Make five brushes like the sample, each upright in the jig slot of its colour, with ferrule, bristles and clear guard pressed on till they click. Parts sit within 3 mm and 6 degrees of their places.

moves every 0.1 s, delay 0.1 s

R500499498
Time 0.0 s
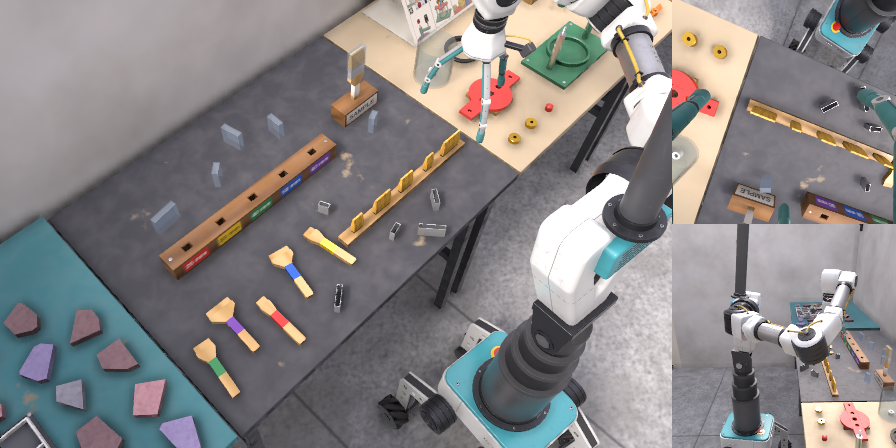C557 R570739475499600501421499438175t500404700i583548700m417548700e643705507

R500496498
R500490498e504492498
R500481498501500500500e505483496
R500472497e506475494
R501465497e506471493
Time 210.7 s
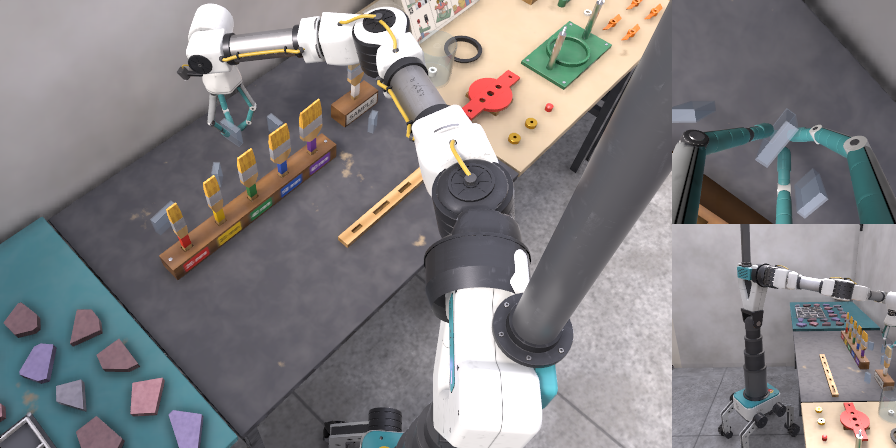C557 R440779492502600500551499586018t500480700i508506701m486508699e524685458

R521446476499468500500t500509497
R524446476499466500500m505497498
R526447475499465499500
R527448473499464499500
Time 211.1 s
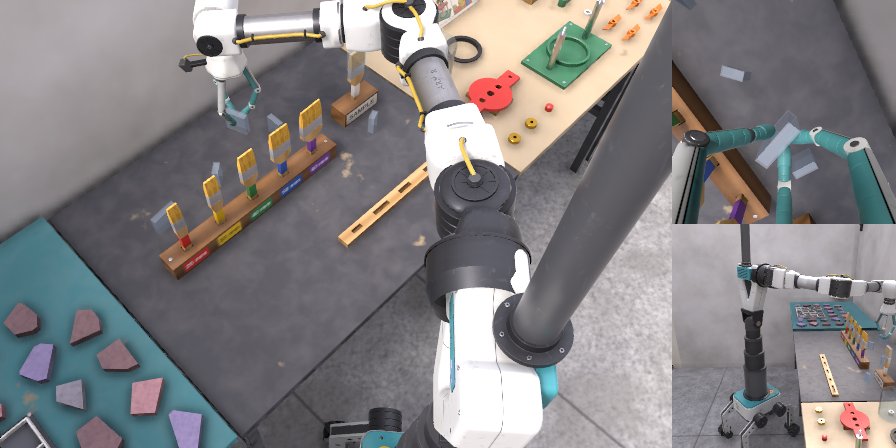C557 R446762486501600500521500598013t500482700i506508700m491506698e535681460

R528449472499464499500
R528449472499464499500
R529450471499465499500
R529453470499465499500
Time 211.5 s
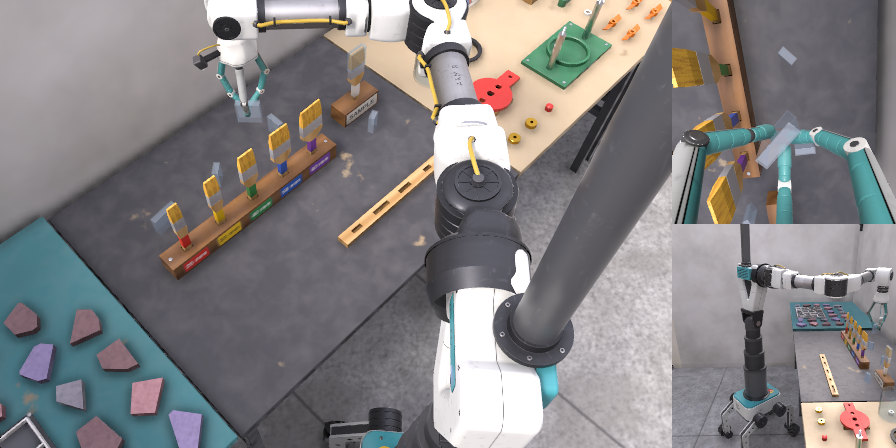C557 R455745478501600500480500598012t500482699i505508700m491506698e545677462

R532461467499465499500i493491496
R534471466499466499500
R531490470499472499500
R524506476499478499500
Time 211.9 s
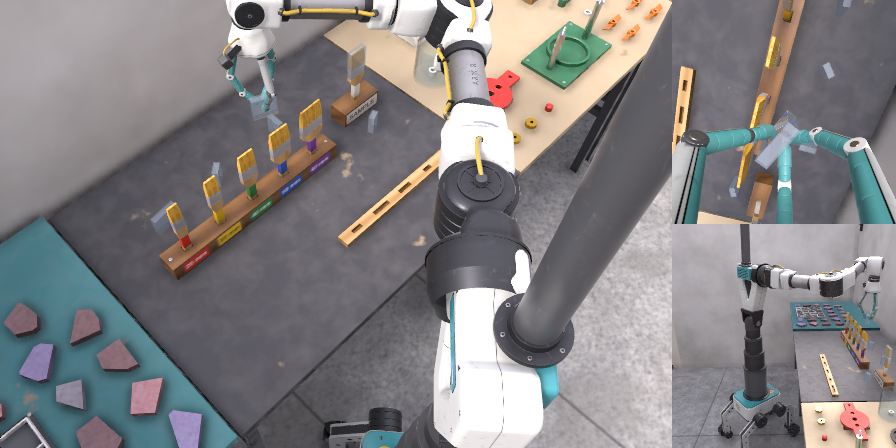C557 R465732468502600501444500583012t500482699i505507700m491506698e554676462

R514511485
R507508491
R503502496499498500500
R502500498499499500500e501505501
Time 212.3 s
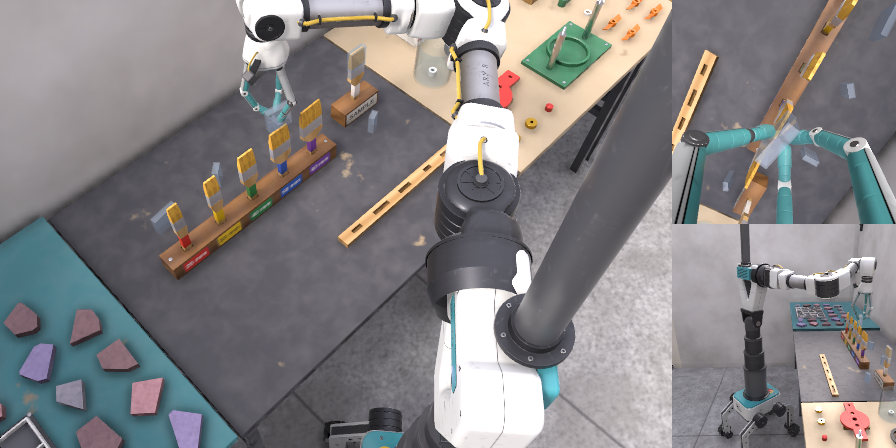C557 R471734462502600501429501570012t500482699i505507700m491506698e560675461

hold
hold
hold
Ri494490496m501497499
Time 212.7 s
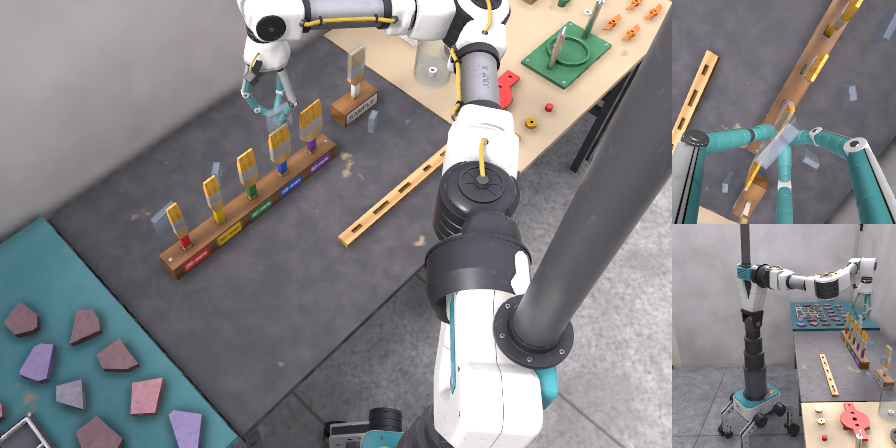C557 R471735462502600500428502570012t500482699i505507700m491506698e560676461

R500498499500498500500
R499500500500493500500
R499501500500489501500i495491497
R498501500500487501500
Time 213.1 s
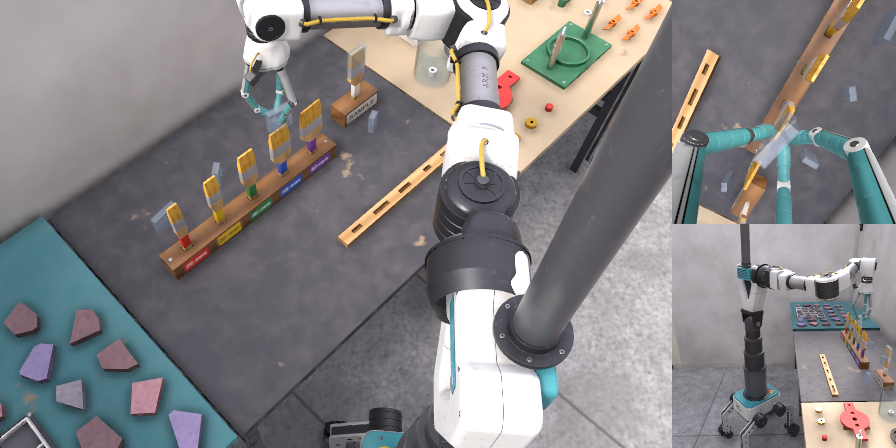C557 R471735462502600499427502568012t500482700i504507700m491505698e560676461

R499501499500488501500
hold
hold
hold
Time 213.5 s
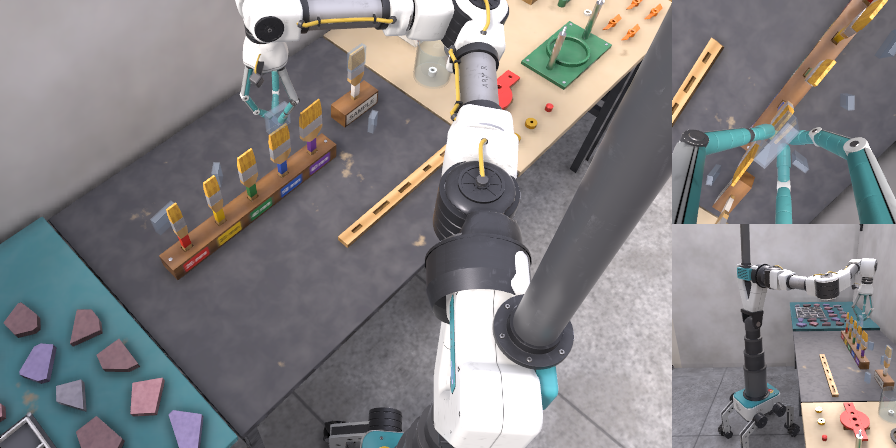C557 R470735463502600500419502559012t500482700i504507700m491505698e560676461

Ri496490497m502499499
hold
hold
R500499499499499499500
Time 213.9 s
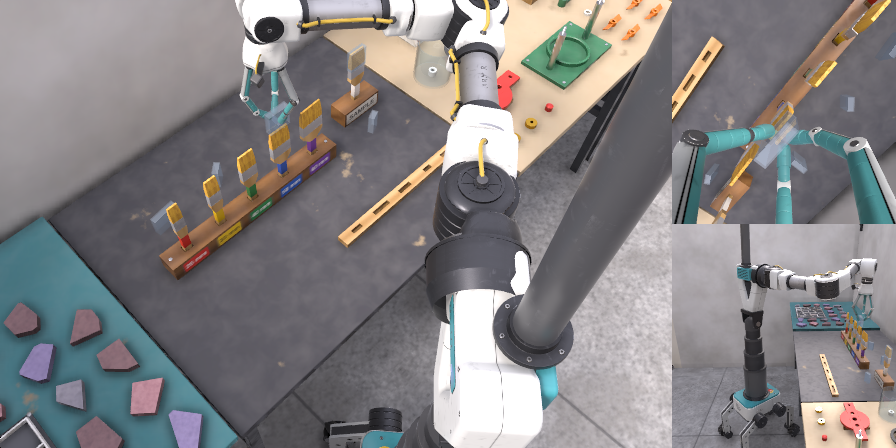C557 R470736463502600500418502557012t500482700i505506700m491505697e560676461

R500500499499497499500
R500502499
R500504499500498499500
R501507499
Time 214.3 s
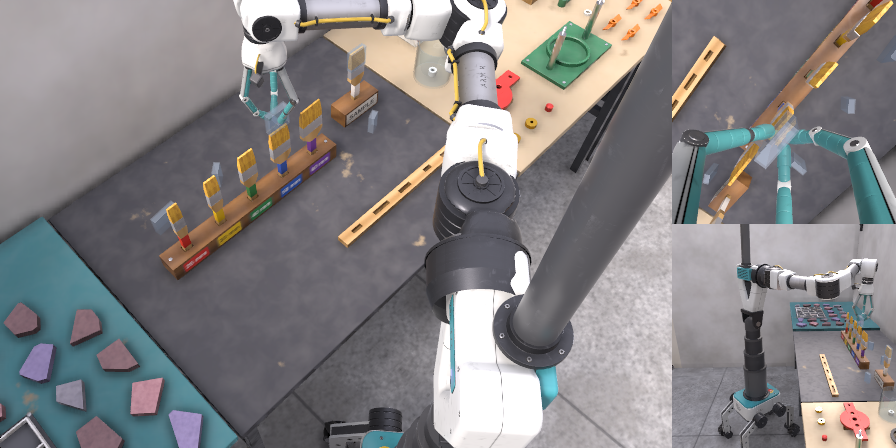C557 R470736463503600499417503555012t500482700i505506700m491505697e559676461

R501510499
R501514498
R501517498
R501518498m501498500
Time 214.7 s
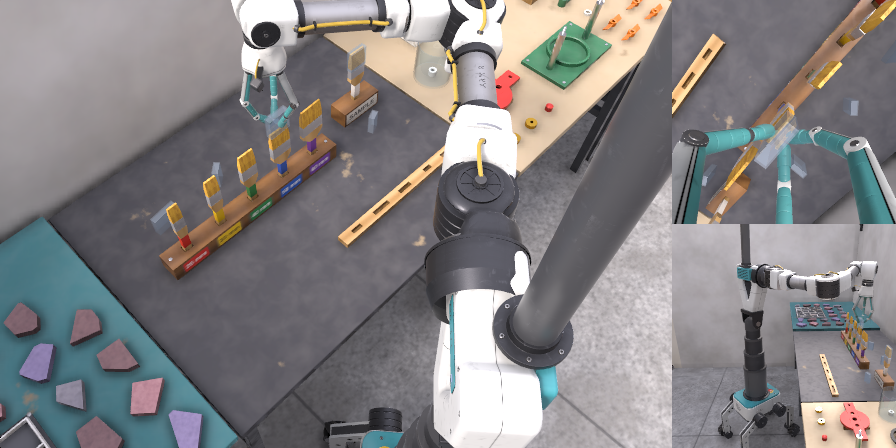C557 R470739463503600499416503555012t500482700i505506700m491505697e559677461

R501518499
R501516499
R501514499
R501511498
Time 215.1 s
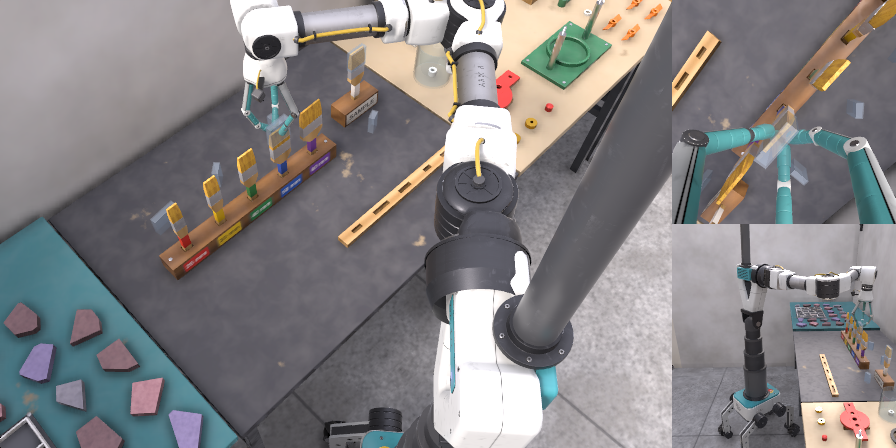C557 R470745463503600499416503555012t500482700i505506700m491505698e559677461

R501508498
hold
hold
R500499499
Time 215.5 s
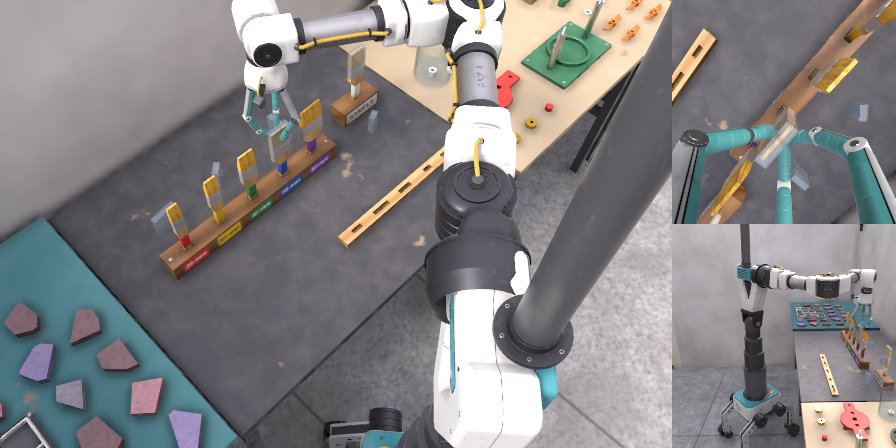C557 R470749462503600499416504555012t500482700i505506700m491505698e559677461

hold
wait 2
R502500498501500502500
R503501498501500503500t500513496i491487495m506493497
R503502498t500519494i483482490m514489493
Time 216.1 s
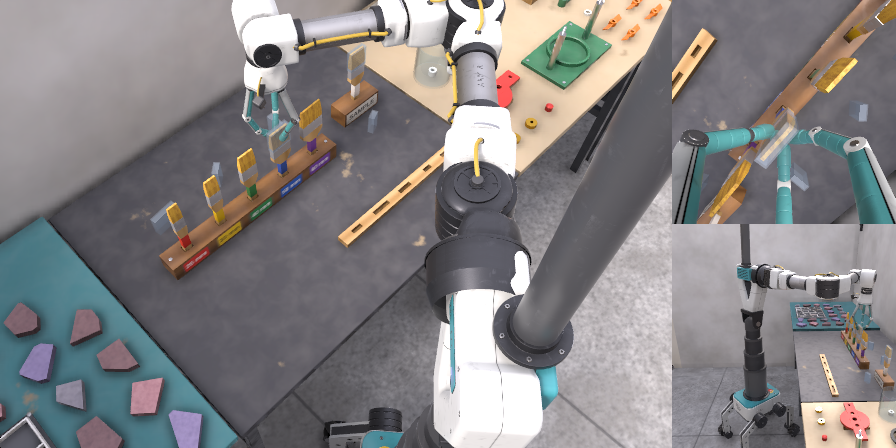C557 R470750462503600499416503555012t500482700i505506700m491505698e560677461

R502503498t500522492i480480488m517487491
R501505498m516488492
R500506499501500500500
R501506499t500521493m515488493
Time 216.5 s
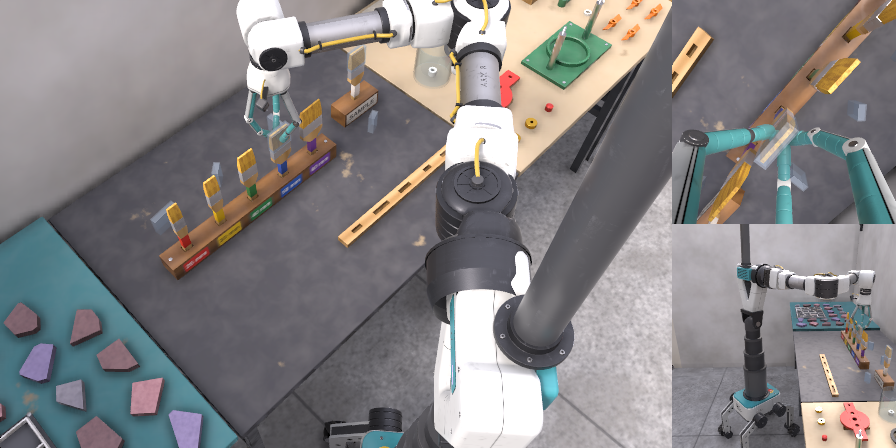C557 R470750462501600500416501555008t500482699i503506699m493504697e561677461

R501505499
R501501499
R502496500i483480490
R502492500
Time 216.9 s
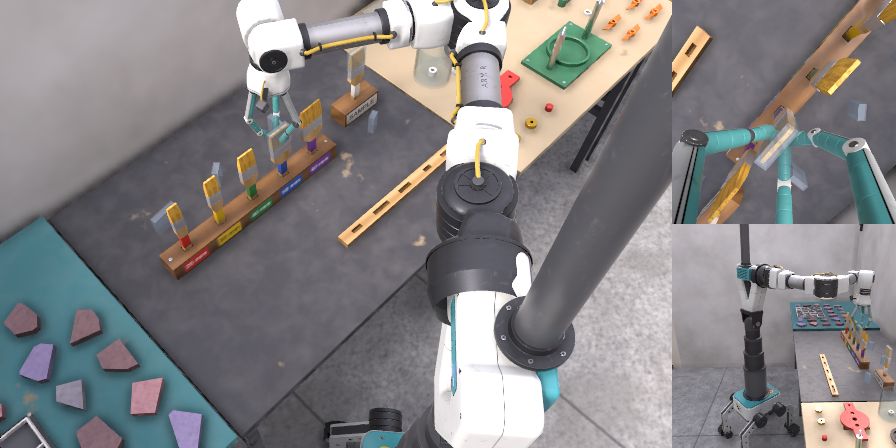C557 R470751462501600501416500555008t500483699i503506699m493504697e561677461

R501490500
R501490499i483479489m514487492
hold
hold
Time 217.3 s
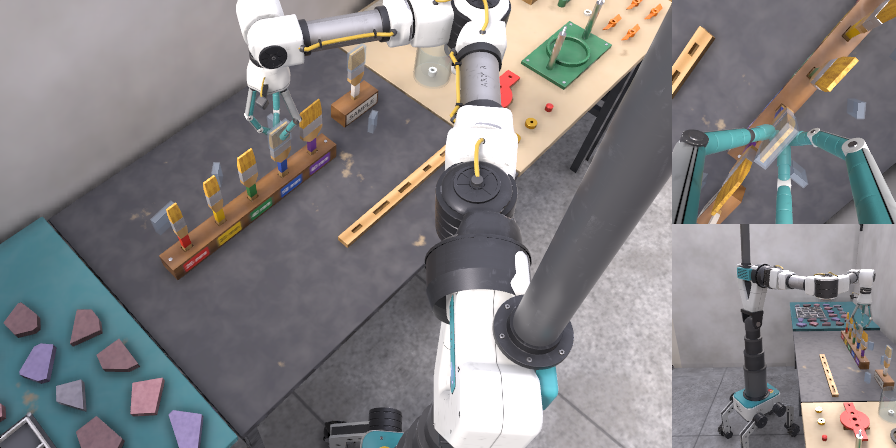C557 R470749463501600500416500555008t500482699i503506699m493504697e561676461

hold
Ri484479490
hold
R501501498
R501505498
R501506498t500511497i492490495m507493497
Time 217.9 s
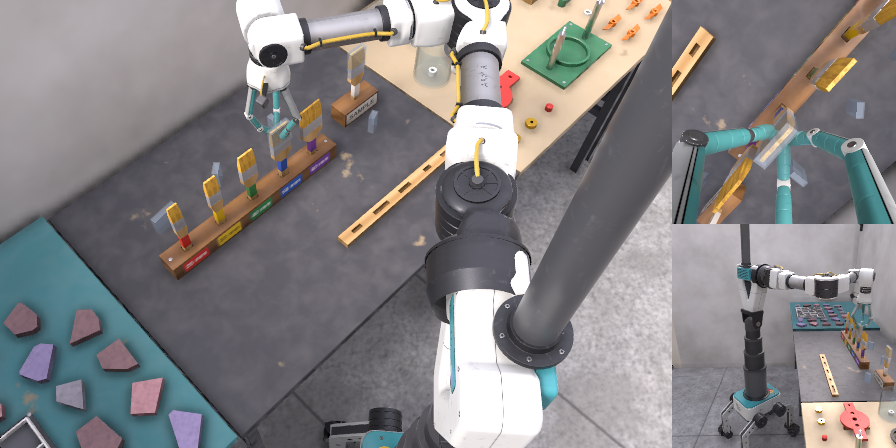C557 R470748463501600500416500555008t500482699i502505699m493504697e561676461

R500504499t500501500i500500501m501500500
R500501499t500499500i501500500m499501500
Rt500499500i501501500m499501500
Rt500498499i502500499m498500499
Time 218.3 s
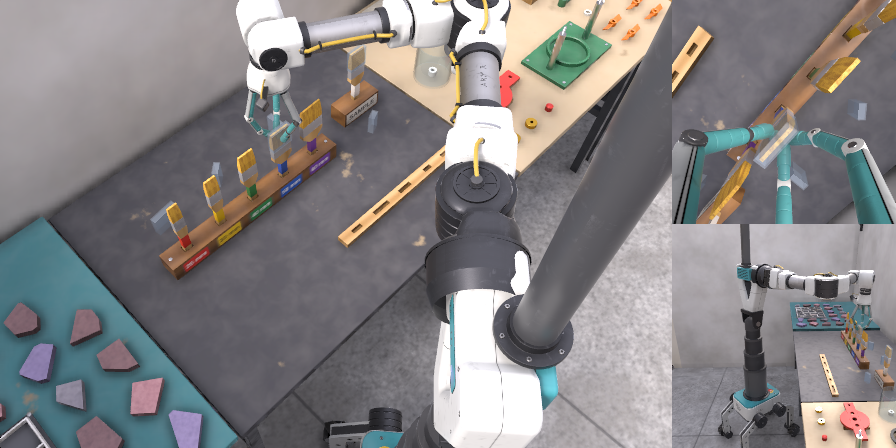C557 R470750463501600500416500555012t500480700i503507700m492505698e561676461

Rt500498500i503501500m498501500
Rt500493500i512504500m492504501
Rt500494500i515505500m492505502
Rt500497500m493504502
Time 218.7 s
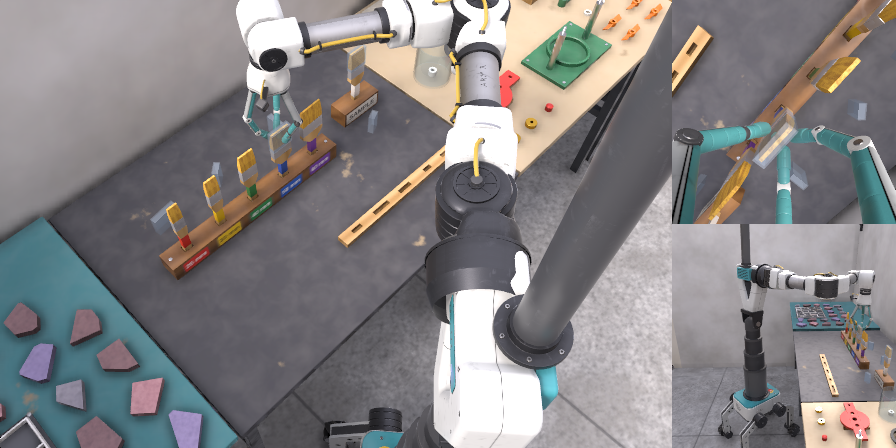C557 R470750463501600500416500555024t500475700i511509700m487507698e561676461

Rt500502500i505501500m496503501
R501489499t500501500i504501500m495503501
R500473499t500501500
R496455499
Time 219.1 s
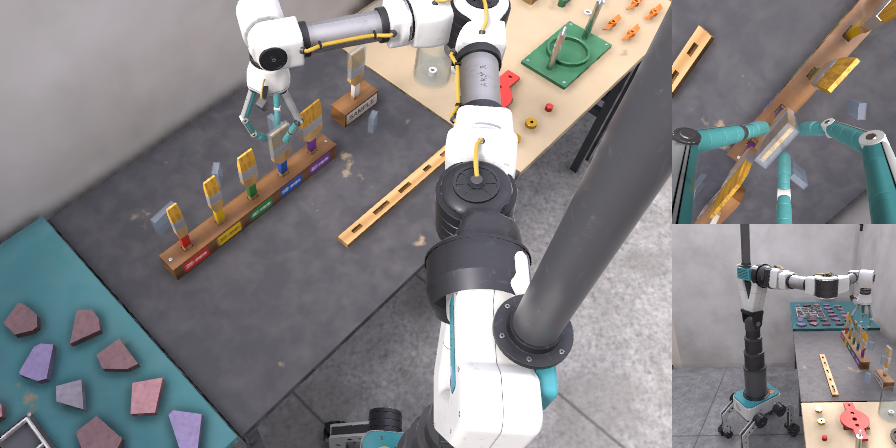C557 R470750463501600500416500555034t500474699i519512699m481511699e561676461

R493440498
R483439500500499500500
R469449502
R459477504e453499501
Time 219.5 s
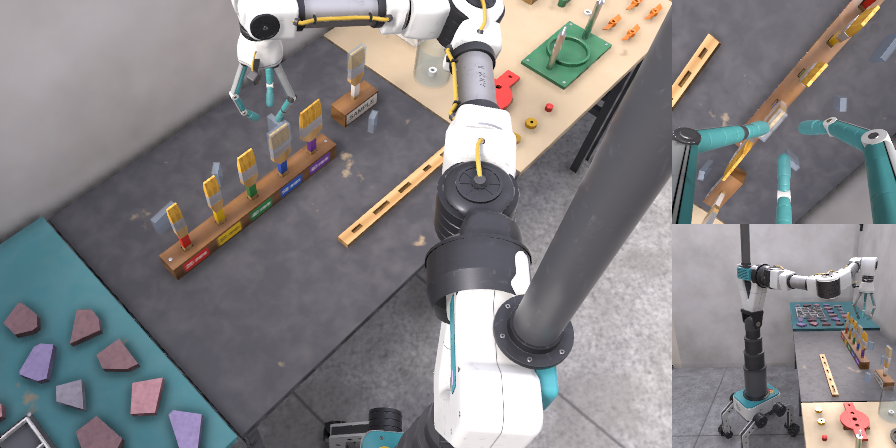C557 R467731463500600501416500554037t500475699i522513699m478512700e558676461

R454512505500499500500e456501501
R456542505501499500500
R461559504
R464566502501498500500
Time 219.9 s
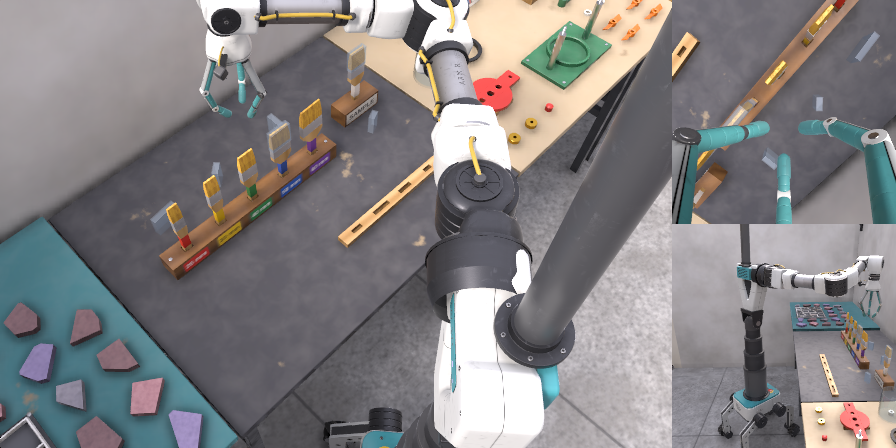C557 R454733464501600500416501554037t500475699i522513699m478512700e543676461

R465567502501498501500e468508496
R466567502e466508495
R468564502e466511493
R475559501502499501500e470514493
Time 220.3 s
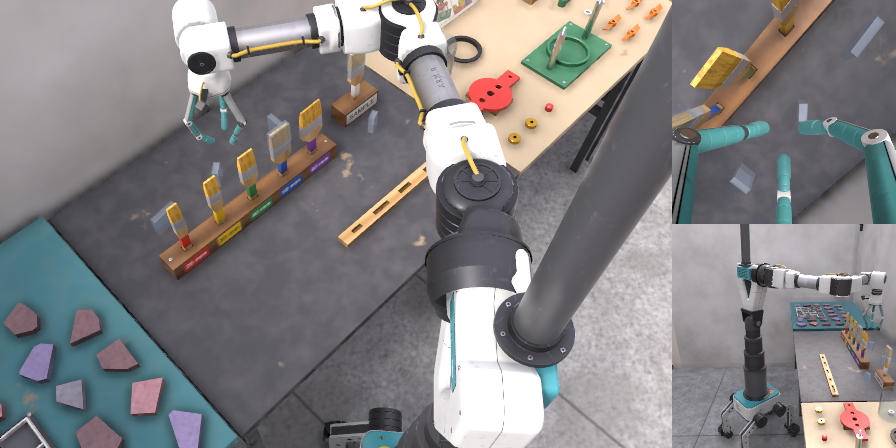C557 R441755465501600500415501552037t500475699i522513699m478512700e532679460

R482551501
R491538500
R496521500
hold
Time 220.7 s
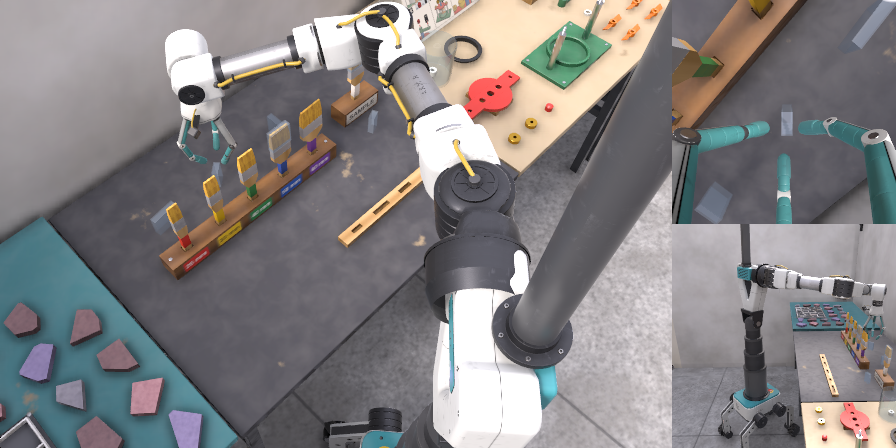C557 R434774466501600502414500551038t500475699i522513699m478512700e523684458

R500501499500500501500
hold
hold
R501507500
R501515500
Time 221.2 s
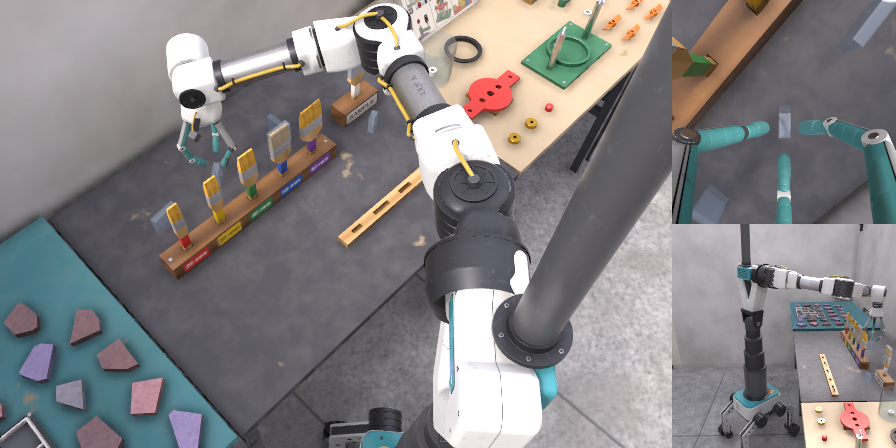C557 R433776466501600502414500551038t500475699i522513699m478512700e523684458

R501520501
R500520500
R500517500500501501500
R501514499
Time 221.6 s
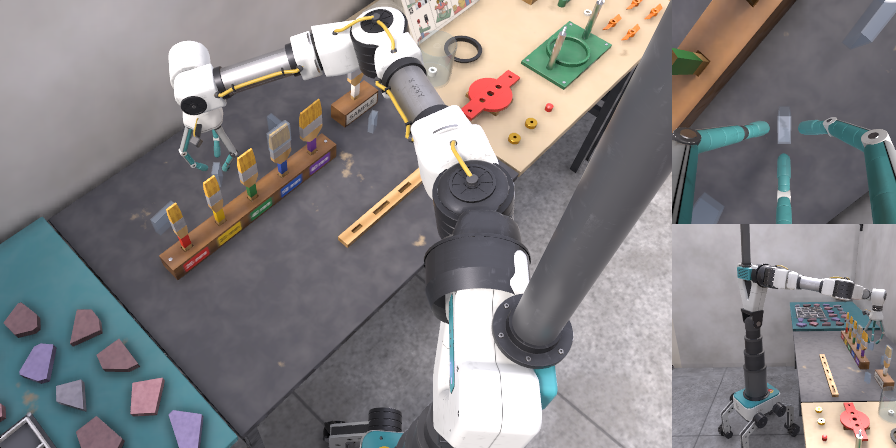C557 R433781467501600501414500551038t500475699i522513699m478512700e522686457

R501510499
R501508499500500500500t500502500i498499500m503499500
Rt500505500i496498500m505497500
hold
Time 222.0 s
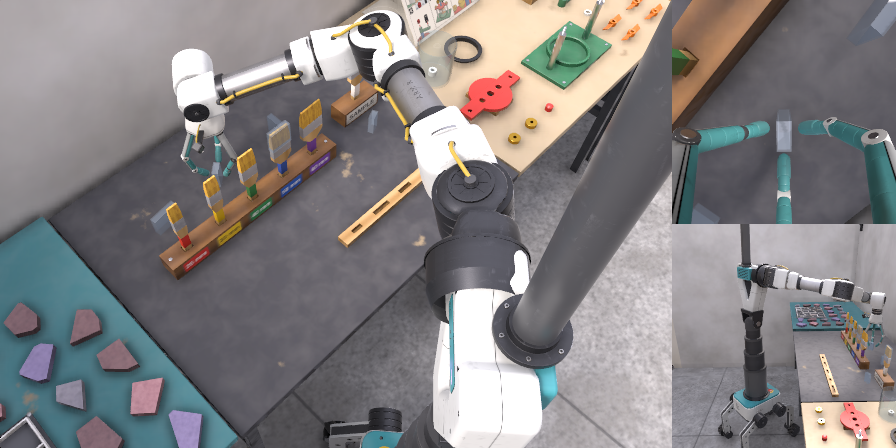C557 R433786467500600501415499552037t500475699i522512699m479512700e521687457

Rt500505500i496498500m505497500
R501499498t500505500i496498500m505497500
Rt500505500i496498500m505497500
Rt500505500i496498500m505497500
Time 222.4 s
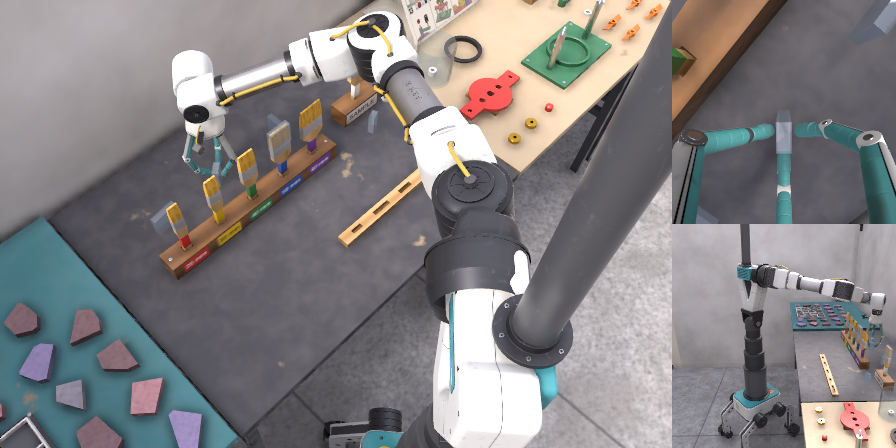C557 R433787467500600501414500552023t500482699i517510699m485508700e521688457

Rt500505500i496498500m505497500
Rt500505500i496497500m505497500
Rt500502499i498498499m503498498
Rt500504498i494496497m507496497
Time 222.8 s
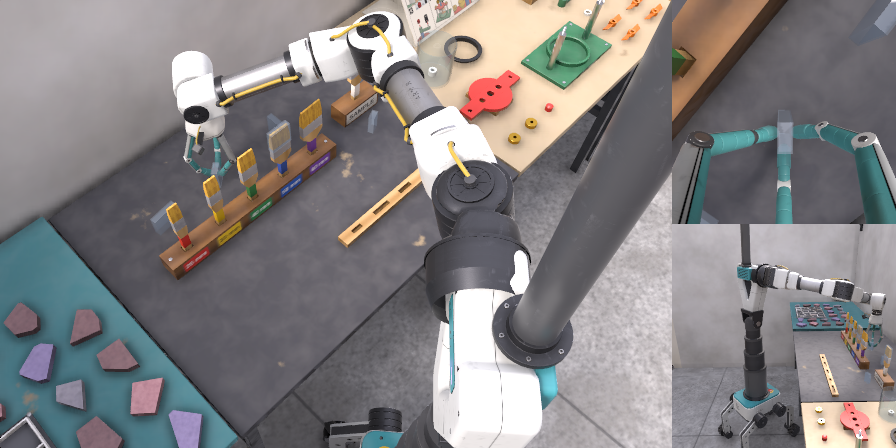C557 R433787467500600501414500552015t500486700i513508700m489506700e521688457

hold
R501498499m506497498
R501497499
R501494499
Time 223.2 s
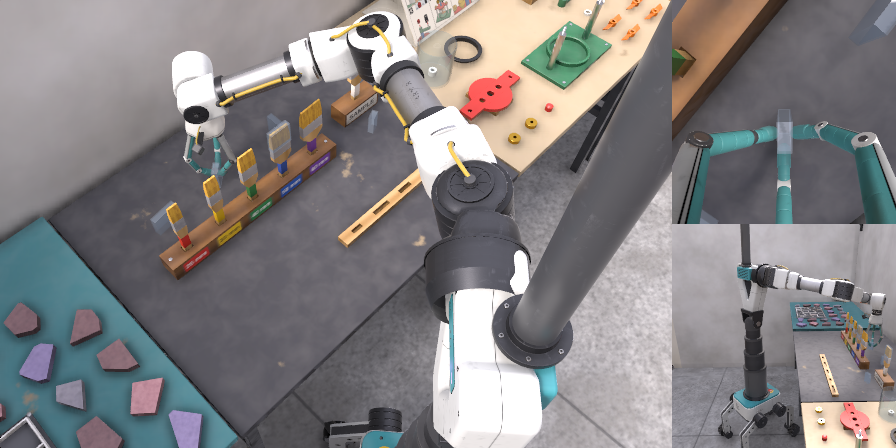C557 R433787467500600501414500552014t500486699i513508699m490506699e521688457

R501488499
R501480498
R502467494500503500500
R503454488500507500500
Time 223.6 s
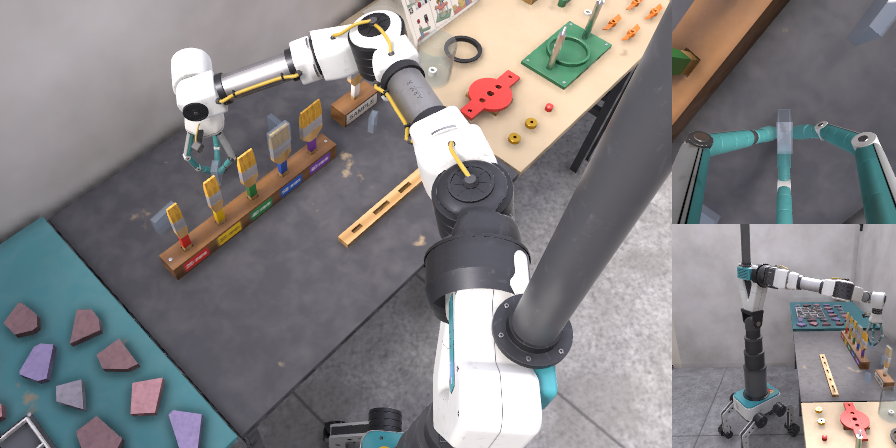C557 R433785467500600501414500552014t500486699i513508699m490506699e521687457

R505441479500514500500
R507432471500521500500e511483504
R510427464500526500500e512481504
R512425460500528499500t500505498i494496498m506496497
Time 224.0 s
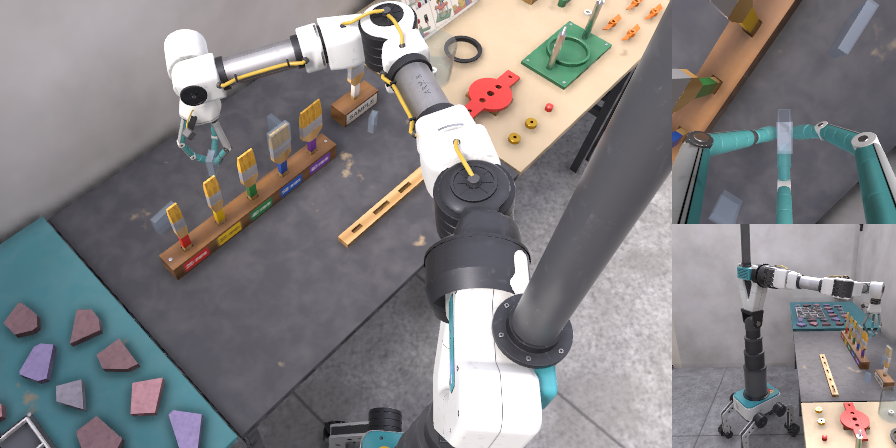C557 R434767462500600501422499562014t500486699i513508699m490506699e525683458

R512426457500529499500
R512428454500529499500m506496498
R512436450500528499500
R513447448500526499500
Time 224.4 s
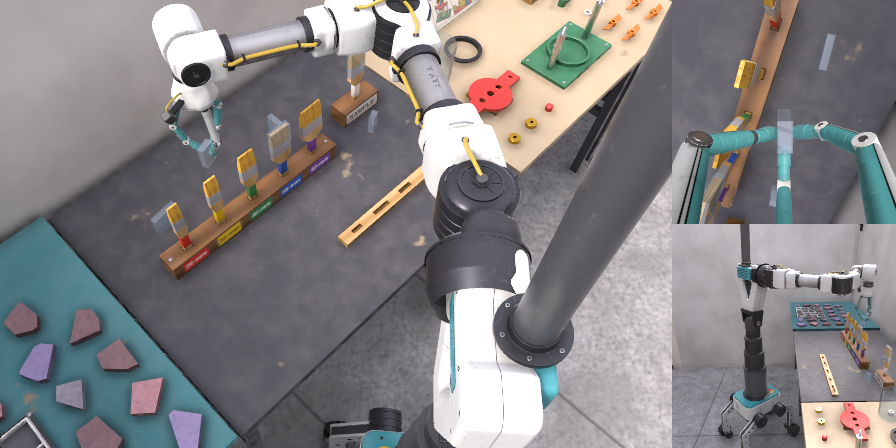C557 R437744448500600502446499584013t500487699i513508699m490505699e528677459

R511473454499522499500
R508497464499516499500
R506509478499510499500
R503508489
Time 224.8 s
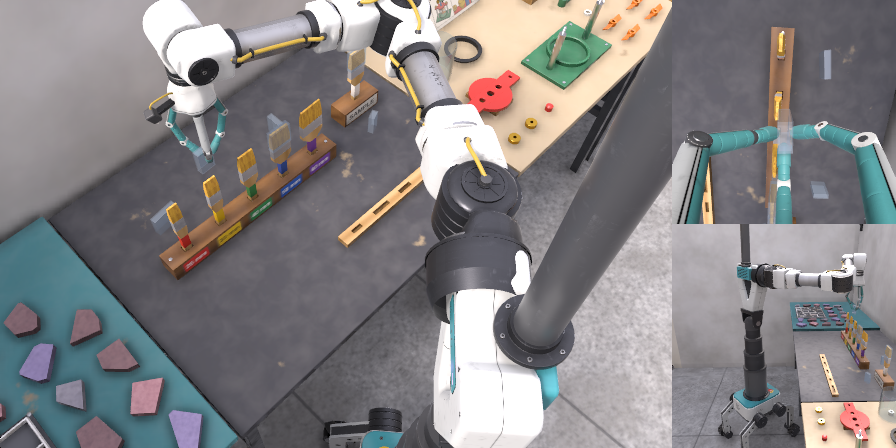C557 R441732434501600501467499595013t500487699i513508699m490505699e527675459

hold
hold
hold
hold
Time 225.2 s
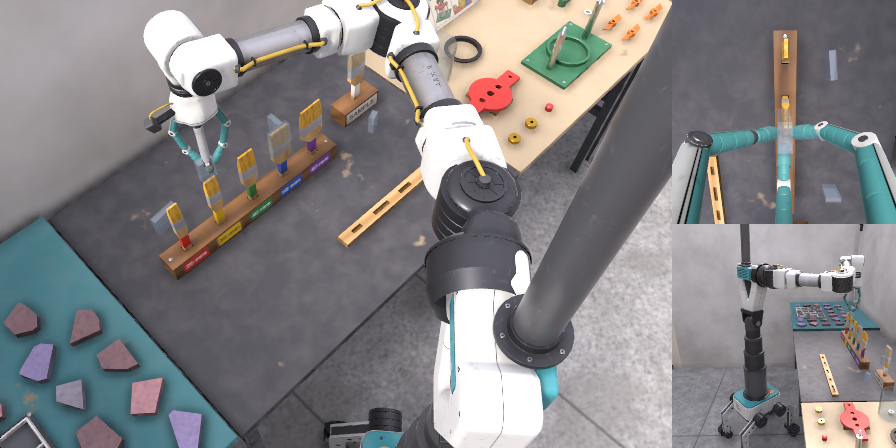C557 R441734430502600501473500596013t500487699i513508699m490505699e527676459

hold
hold
R501499499
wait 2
R501500499502499501500
R501501499503499502500
R501504499503499502500
R501507499
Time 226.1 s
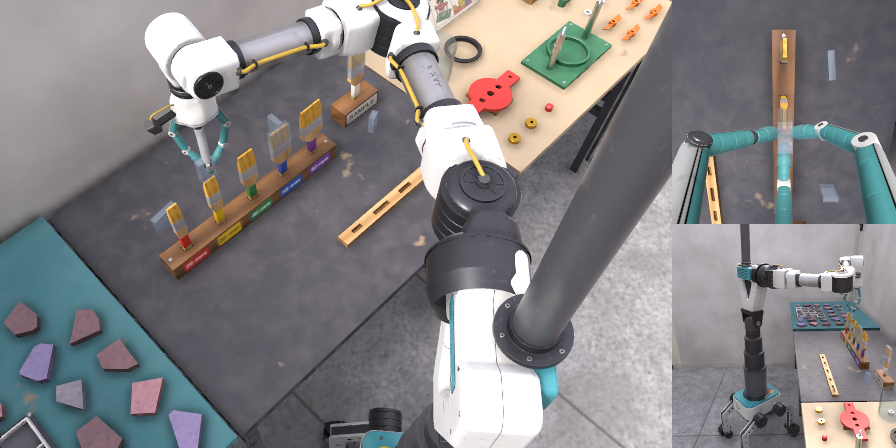C557 R441735430500600502473498596013t500487699i513508699m490505699e527676459

R501510499501500501500
R500512498
R500515498
R500517498
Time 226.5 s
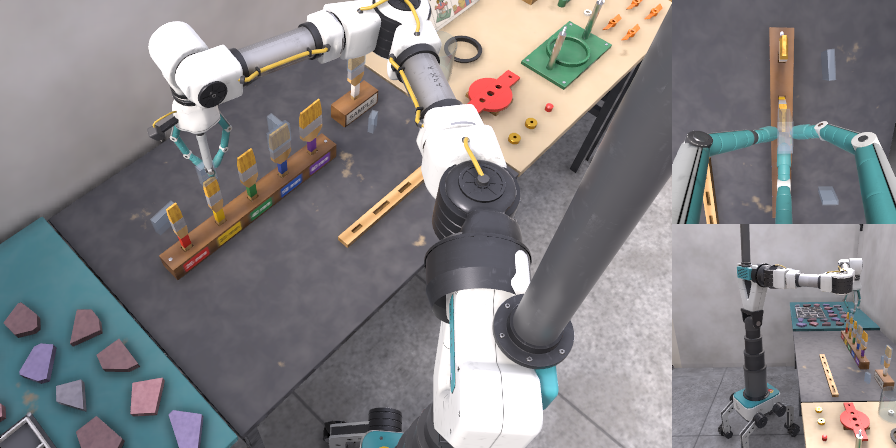C557 R441739431500600504473496596013t500487699i513508699m490505699e528677459

R501518498
R501517498
R502515499
R501513499
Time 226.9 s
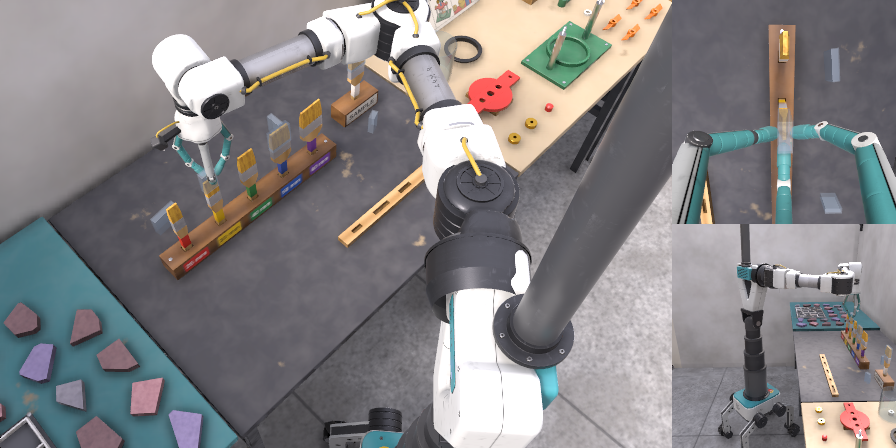C557 R441745430499600504472496596013t500487699i513508699m490505699e528678459

R501511499
R501508499
hold
hold
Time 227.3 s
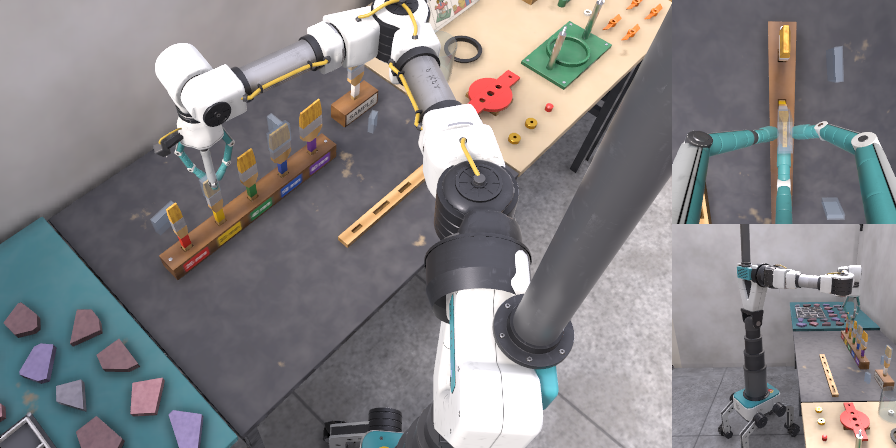C557 R441748430500600504472496596013t500487699i513508699m490505699e528679459

hold
R501499499
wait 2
R501500499t500509497i488492495m512493495
R501501499t500515495i480487491m519489491
R501503499t500518493i477485489m522487489
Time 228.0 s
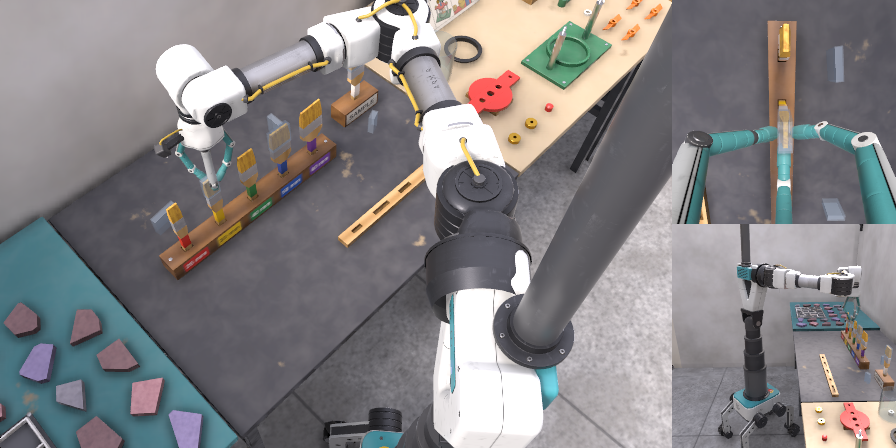C557 R441749431499600504472496596013t500487699i513507699m491505699e528679459

R501504499
R501505498m521488490
R501506498t500516494
R501506498e499497500
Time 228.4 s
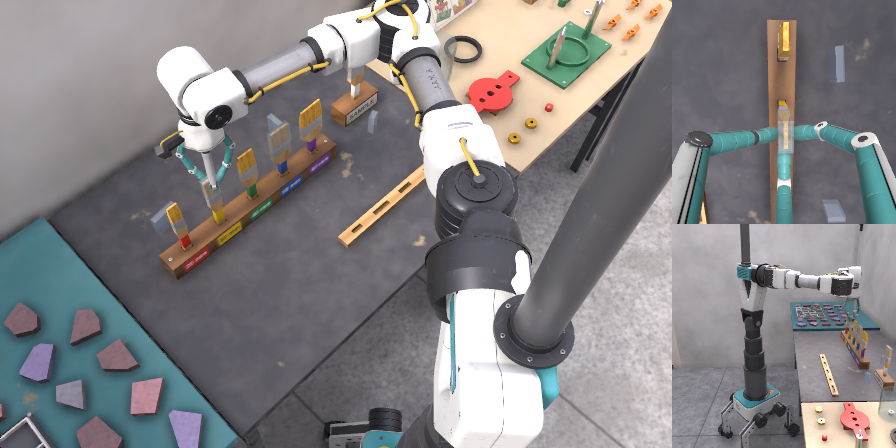C557 R441750431499600504473496596010t500488698i512507698m492505698e529679459

Re500498500
R501501499
R501497499
R501493499
